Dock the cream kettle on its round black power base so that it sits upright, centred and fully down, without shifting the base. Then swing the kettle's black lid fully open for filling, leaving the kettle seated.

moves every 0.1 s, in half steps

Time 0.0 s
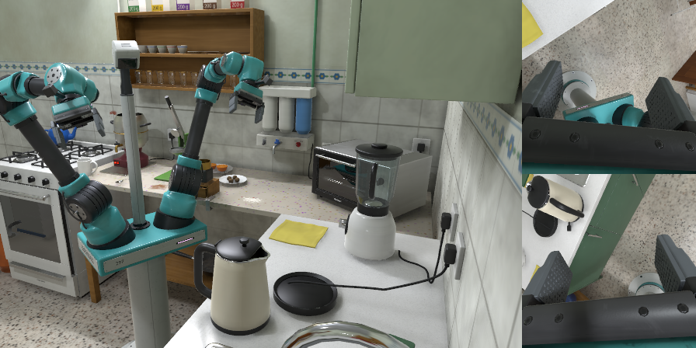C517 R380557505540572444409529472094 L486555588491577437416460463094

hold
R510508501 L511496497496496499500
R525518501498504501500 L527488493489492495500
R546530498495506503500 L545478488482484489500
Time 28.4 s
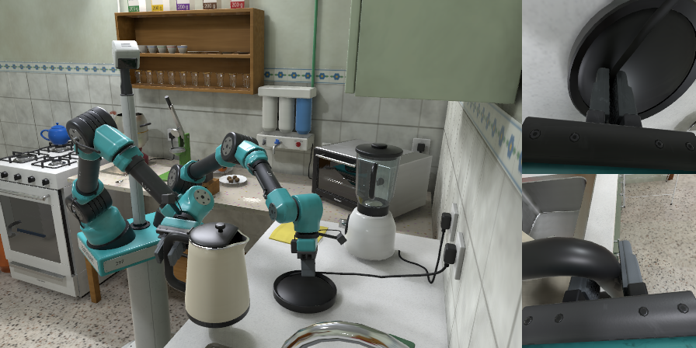C517 R443618453476534409403496524024 L534658499505597477478478405005

L498504485529504494500
L497504489524502494500
L498504491521502493500
L500504492516502496500
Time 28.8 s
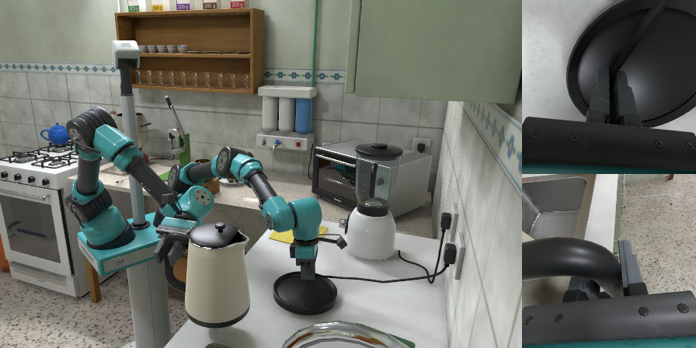C517 R443618453476534409403496524024 L534659496509599494475496403005

L500502494511502497500
L499502498507500498500
hold
hold
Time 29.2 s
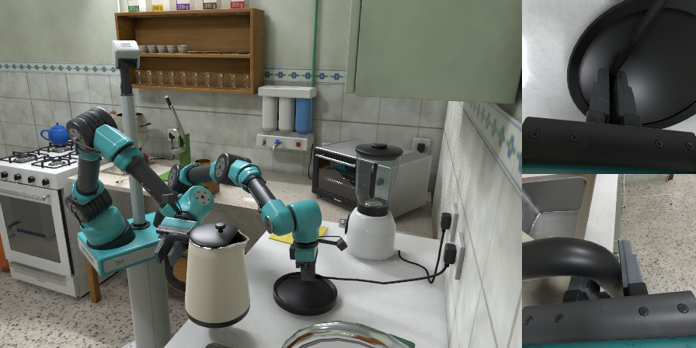C517 R443618453476534409403496525024 L534659496510600498475500403005

hold
L500500500500500500514
L500500500500500500513
hold
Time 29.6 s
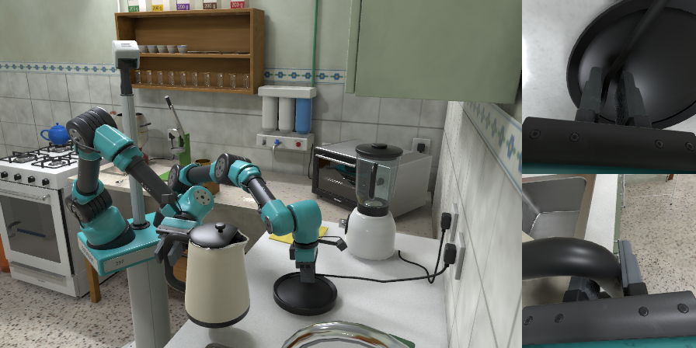C517 R443618453476534409403496525024 L534659496510600498475500403018

L500500500
L500498500
L500486500
L499474498
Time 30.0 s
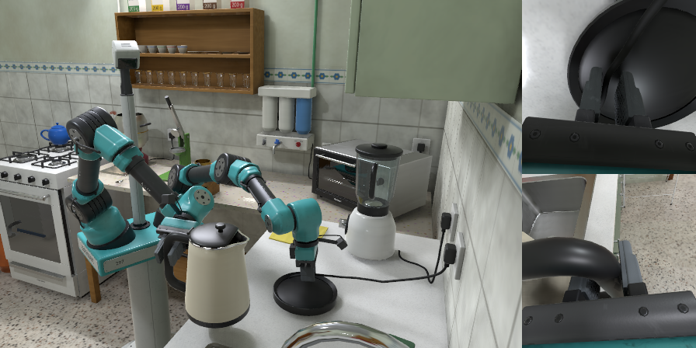C517 R443618453476534409403496525024 L534657496510599498475500403018

L498472493497502495500
L497478489496504491500
L495486480497504487500
L493498473497504487500
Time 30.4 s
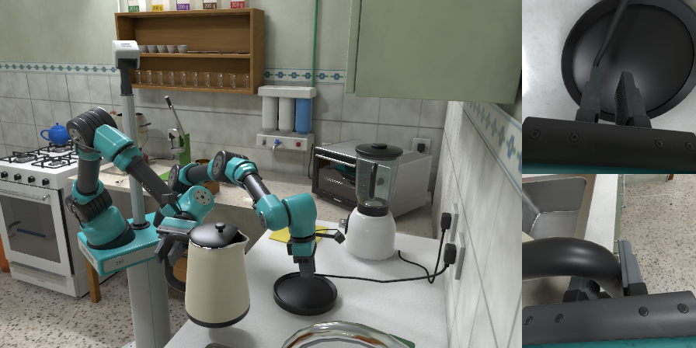C517 R443618453476534409403496525024 L533653492517598495472500404018

L491504473
L491506474499502498500
L494504484
hold
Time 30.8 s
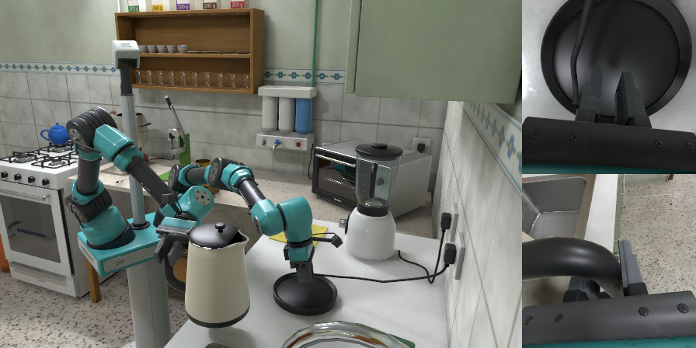C517 R443618453476534409403496525024 L532654488519598494471500404018

hold
hold
L499510502505500497500
L499522504509500496500
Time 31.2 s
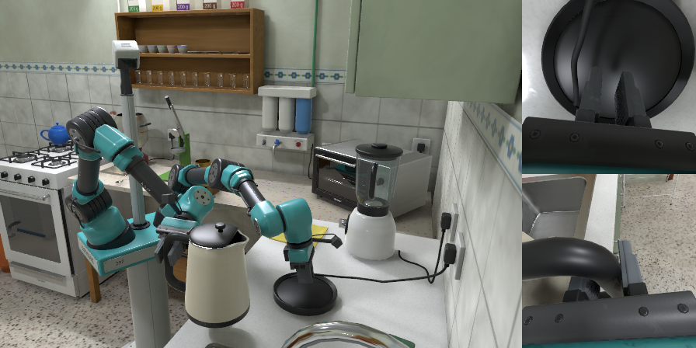C517 R443618453476534409403496525024 L532655488520598497471503404018

L499528504509500496500
L499524504509500498500
L499514502
hold
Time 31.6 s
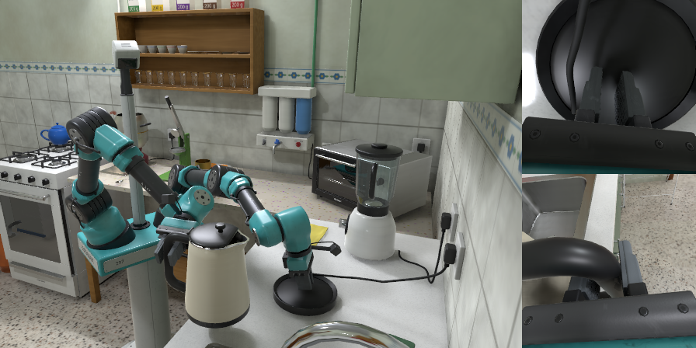C517 R443618453476534409403496525024 L531660489521598502471508405018

L500498500501500498500
L500500500
hold
hold
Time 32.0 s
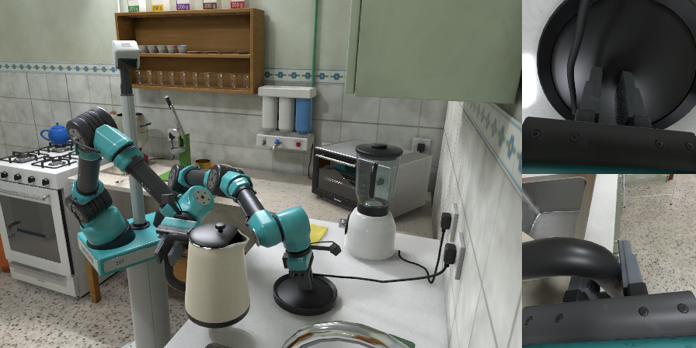C517 R443618453476534409403496525024 L532660489522598502471508405018

L500504500
L500510500
L500514500
L500516500
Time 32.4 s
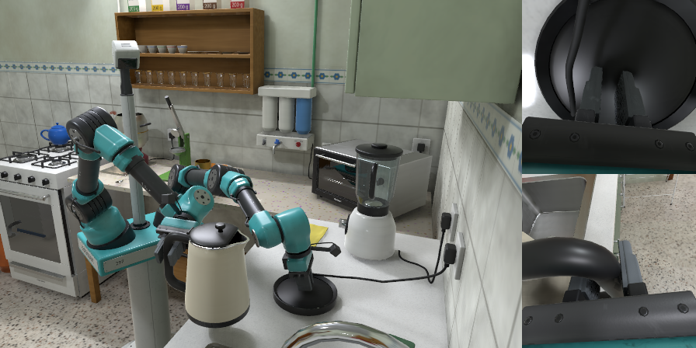C517 R443618453476534409403496525024 L532660489522598501471508405018

L500518500
L500520500
hold
hold
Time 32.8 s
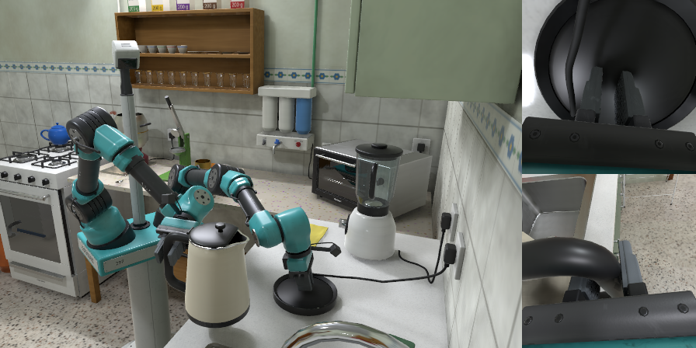C517 R443618453476534409403496525024 L532660489522598501471507405018

hold
L501520504502500501505
L501518511502500501515
L503518513502500499500
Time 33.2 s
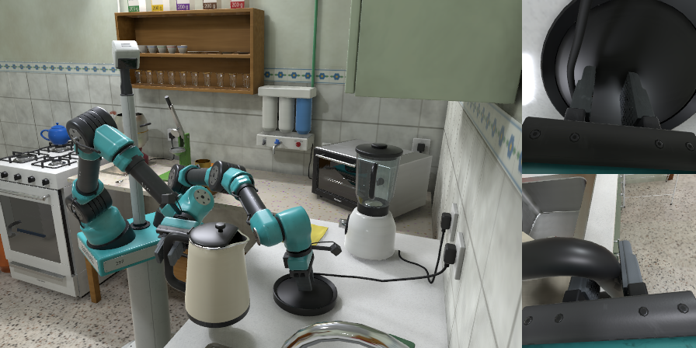C517 R443618453476534409403496525024 L532660490521598500471507404033

L501518511502500499512
L503518511504500499500
L501518511504500499511
L503518513
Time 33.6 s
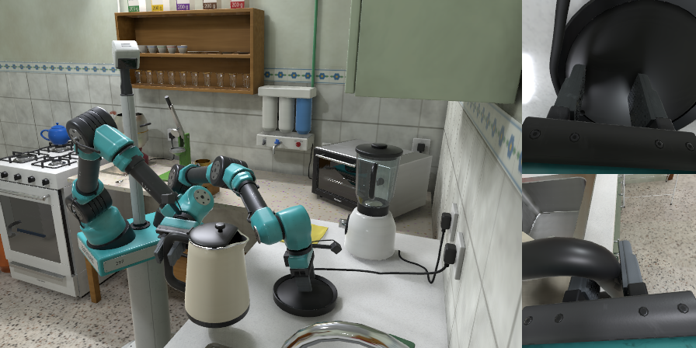C517 R443618453476534409403496525024 L533660492521598500472506404051

L503518513504500499510
L503518513507500498500
L501518511507502498506
L500518508
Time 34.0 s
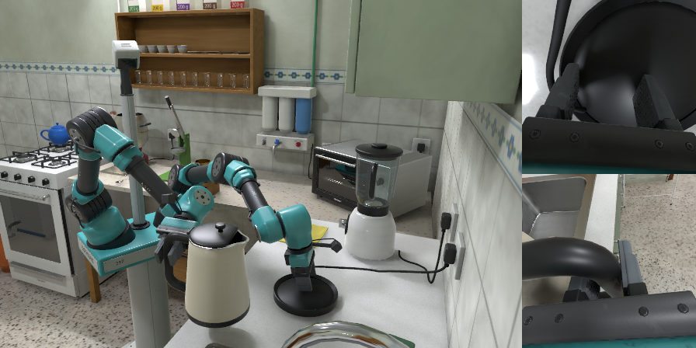C517 R443618453476534409403496525024 L533660493522598500472507404062

L498518506
hold
hold
L498518506506500500505
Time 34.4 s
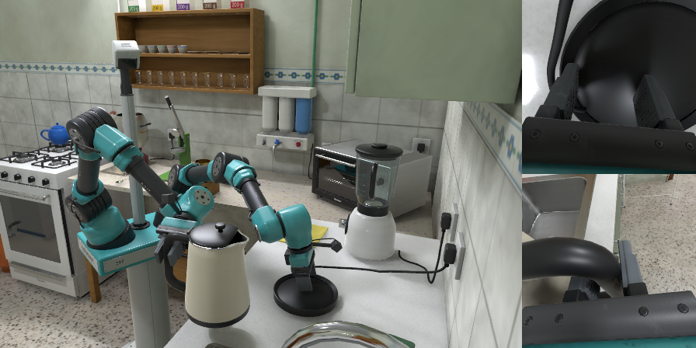C517 R443618453476534409403496525024 L533660494522598501472507404064

L500518508509500498509
L500516508
hold
hold
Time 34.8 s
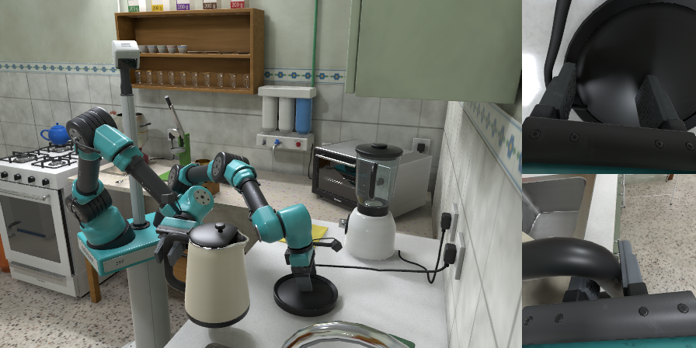C517 R443618453476534409403496525024 L534660494522598502472508404068

hold
L497518503506500500496
L496518499504500499490
L495520496
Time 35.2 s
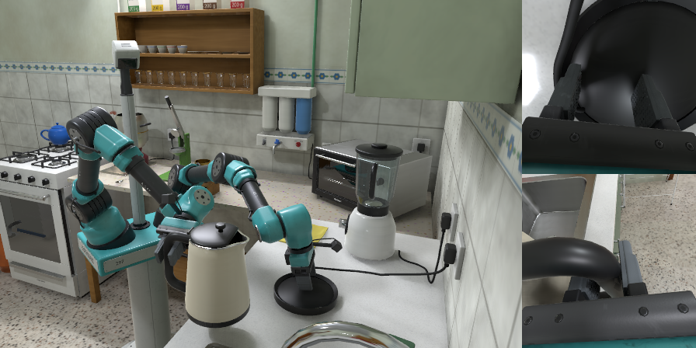C517 R443618453476534409403496524024 L533660494522598501472508404057

L495520495502500499494
L495520495502500501500
R502494501 L497520497502500501500
hold
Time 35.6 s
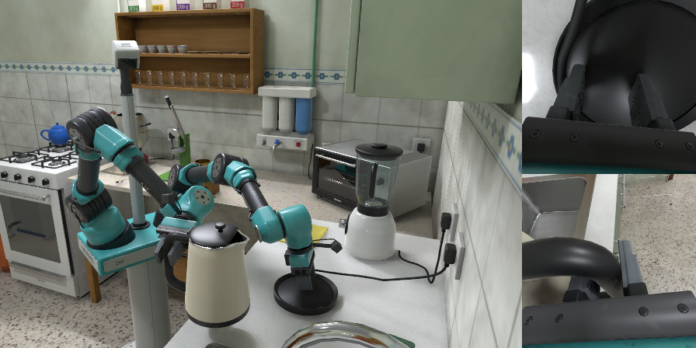C517 R443617453476534409403496525024 L533660493521598500472506404051

hold
hold
L496520493504500499493
L494520490504500499485
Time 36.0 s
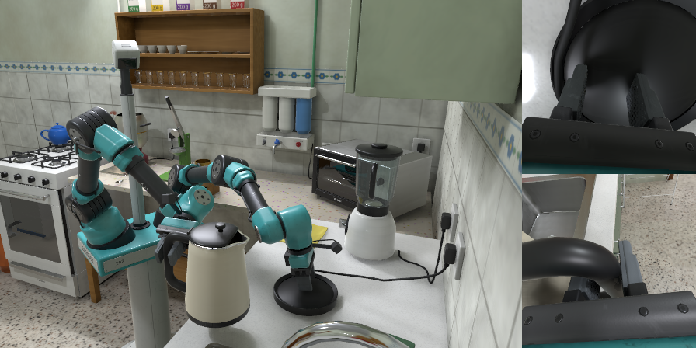C517 R443618453476534409403496525024 L533660492521598500472506404042

L494520492
L496520493502500499490
R502496501 L496520491
L497516495
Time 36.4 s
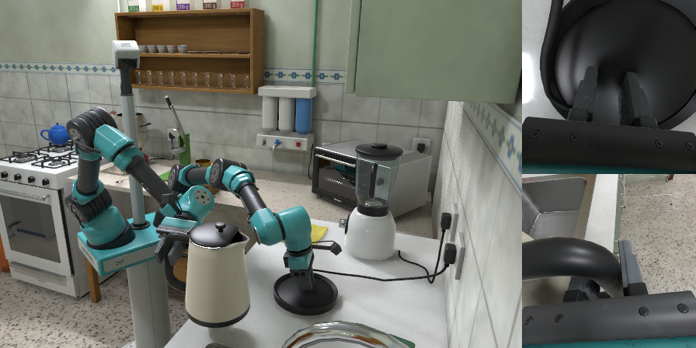C517 R443618453476534409403496524024 L532660490521598500472506404027

L497506495
L497490497
L499470498
L500454500
